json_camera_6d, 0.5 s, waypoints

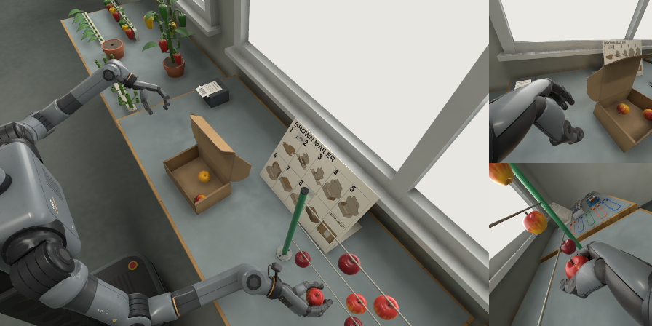R 230 392 932, 86 -12 49, 36 82 -44, 29, tips 22 34 124, 27 81 127, 6 77 128, -12 33 95. L -361 -227 1285, 28 91 30, -88 37 -30, 49, tips 17 -14 123, 27 -79 125, 6 -80 125, -16 -80 121. Base. Camera 1895, 2 -60 -80
{"right": {"position": [0.230, 0.392, 0.932], "rotation": [0.354, -0.560, -0.749, 0.365, 0.820, -0.440], "gripper": 0.029, "thumb": [0.022, 0.034, 0.124], "index": [0.027, 0.081, 0.127], "middle": [0.006, 0.077, 0.128], "ring": [-0.012, 0.033, 0.095]}, "left": {"position": [-0.361, -0.227, 1.285], "rotation": [0.386, 0.182, -0.904, -0.879, 0.370, -0.300], "gripper": 0.049, "thumb": [0.017, -0.014, 0.123], "index": [0.027, -0.079, 0.125], "middle": [0.006, -0.080, 0.125], "ring": [-0.016, -0.080, 0.121]}, "base": [0.000, 0.000, 0.000]}

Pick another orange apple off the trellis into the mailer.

{"right": {"position": [0.137, 0.363, 0.913], "rotation": [0.370, -0.716, -0.592, 0.552, 0.682, -0.479], "gripper": 0.013, "thumb": [0.023, 0.042, 0.122], "index": [0.026, 0.078, 0.127], "middle": [0.006, 0.077, 0.128], "ring": [-0.012, 0.034, 0.095]}, "left": {"position": [-0.362, -0.227, 1.284], "rotation": [0.386, 0.183, -0.904, -0.879, 0.371, -0.300], "gripper": 0.050, "thumb": [0.017, -0.013, 0.123], "index": [0.027, -0.080, 0.125], "middle": [0.006, -0.080, 0.125], "ring": [-0.016, -0.081, 0.121]}, "base": [0.000, 0.000, 0.000]}
